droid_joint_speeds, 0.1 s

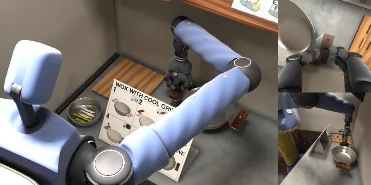R joints 95 27 -105 84 -78 5 54, 862 -145 119, 0 0 -100, -5 100 0, 26, tips 0 -25 176, 15 23 178, -15 24 178. Torso joints 712. Base. Camera -450 -597 1549, 61 31 -73, 44 -90 -1

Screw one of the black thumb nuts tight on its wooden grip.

[0.00, 0.00, 0.00, 0.00, 0.00, 0.00, 0.00, 0.83, 0.000, 0.024, 0.000, 0.000, -0.019, 0.005, 0.000, -0.021, 0.000, 0.000, 0.000, 0.000, 0.00]
